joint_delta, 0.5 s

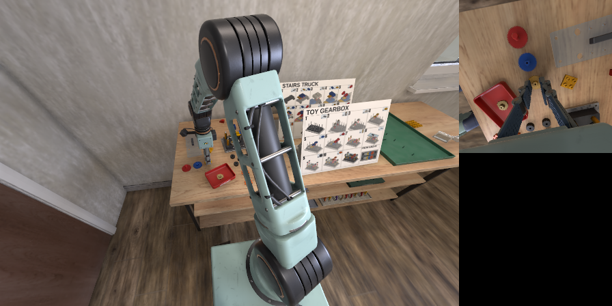R joints -22 32 -3 104 3 44 101, 490 164 27, 0 1 -100, 99 12 0, 22. Torso joints 230. Base. Head -8 48. Camera -2 124 605, 66 -9 -74, -14 -99 0

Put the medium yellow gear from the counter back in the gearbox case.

R500500500500500500500478 E501499
